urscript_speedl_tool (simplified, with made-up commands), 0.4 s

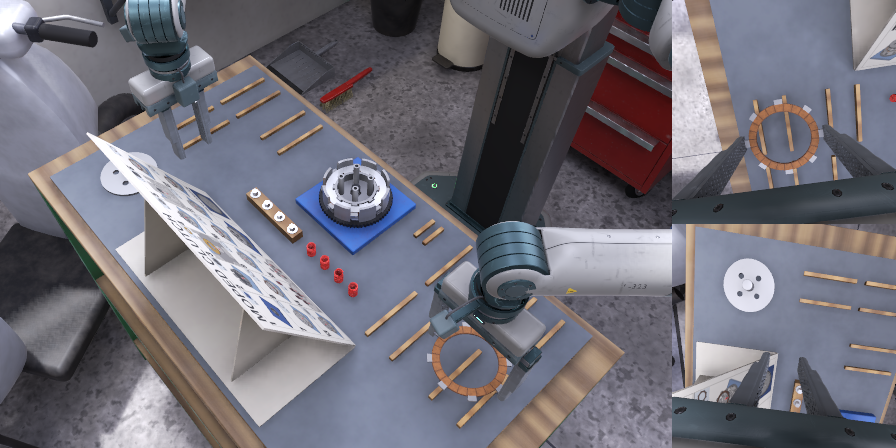R -258 780 753, 1 100 0, 75 -1 66, 45. L 190 825 366, 0 100 0, -66 0 75, 121. Camera 909, 0 81 59, 100 1 0

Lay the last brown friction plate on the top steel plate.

right: speedl(in_tool([0.191, -0.146, 0.053, 0.00, 0.00, 0.00]), a=5)
right: rq_move(166)
left: speedl(in_tool([-0.077, 0.272, -0.029, 0.00, 0.01, 0.00]), a=5)
left: rq_move(16)
